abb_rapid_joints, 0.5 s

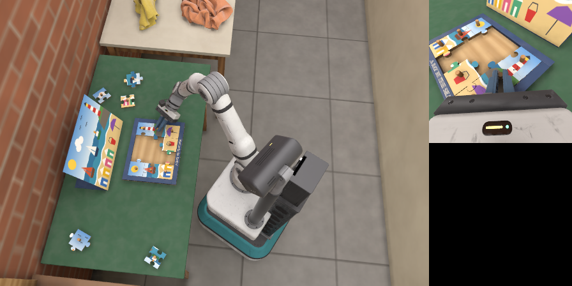R joints 15 34 114 -117 -62 -144, 549 54 35, 10 79 -61, 99 -13 0, 10. Torso joints 349. Base. Camera -77 502 1560, 21 -33 -92, -82 -57 1
MoveAbsJ [14.6,34.5,114.3,-117.0,-62.0,-144.1], vmax, fine, tool0;
g_MoveTo 9.7;
Set_torso [349.0];
Set_base [0.0,0.0,0.0];

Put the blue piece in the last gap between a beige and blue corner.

MoveAbsJ [14.6,34.8,114.3,-116.8,-61.9,-144.5], vmax, fine, tool0;
g_MoveTo 33.7;
